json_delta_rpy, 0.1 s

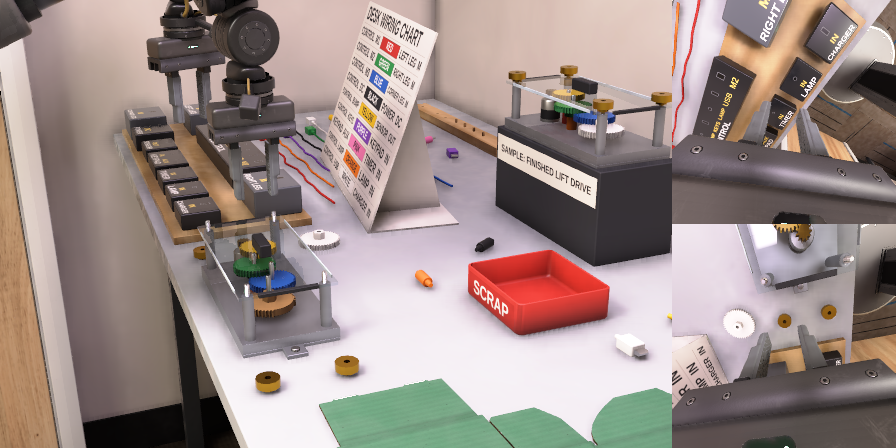R 480 -53 896, 0 0 -100, -100 -3 0, 36. L 434 192 953, 0 0 -100, -94 -33 0, 35. Base. Camera 251 -1207 1272, 27 90 -35, 95 -30 -3

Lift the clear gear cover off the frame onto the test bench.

{"right": {"position": {"x": -3.6, "y": -11.9, "z": 3.1}}}
